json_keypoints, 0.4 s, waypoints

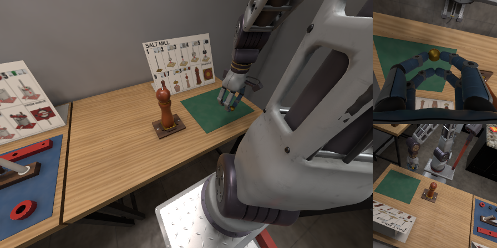R 570 -193 141, 0 -1 -100, -21 98 -1, 20, tips 19 -19 146, 18 17 146, -18 7 142, -18 -8 142. Camera 299 153 483, 57 -31 -76, -48 -88 0
{"arm": {"points": [570.3, -192.3, 261.1, 573.9, -212.5, 141.3, 565.7, -173.7, 141.0], "thumb": [18.7, -18.8, 146.1], "index": [18.4, 17.0, 145.5], "middle": [-18.4, 7.2, 142.3], "ring": [-18.4, -7.7, 142.3]}}

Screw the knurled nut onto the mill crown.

{"arm": {"points": [625.8, -81.2, 360.0, 627.9, -93.8, 240.0, 622.7, -69.2, 239.9], "thumb": [18.7, -10.5, 143.4], "index": [18.4, 5.0, 141.4], "middle": [-18.4, 6.7, 142.4], "ring": [-18.4, -7.1, 142.2]}}
